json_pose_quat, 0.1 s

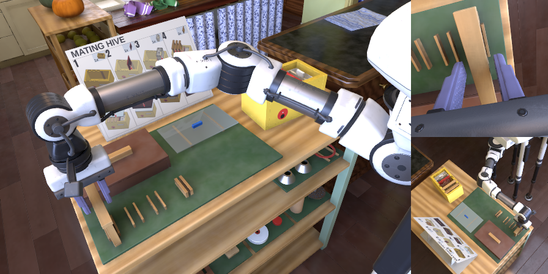R 504 553 114, 0 0 -100, -12 99 0, 36. Base. Camera 39 479 594, 71 -29 -64, -45 -89 -9
{"arm": {"position": [0.504, 0.553, 0.114], "rotation": [0.001, 0.060, -0.998, 0.000], "gripper": 0.036}, "base": [0.000, 0.000, 0.000]}

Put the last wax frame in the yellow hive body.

{"arm": {"position": [0.504, 0.553, 0.111], "rotation": [0.001, 0.060, -0.998, -0.001]}}
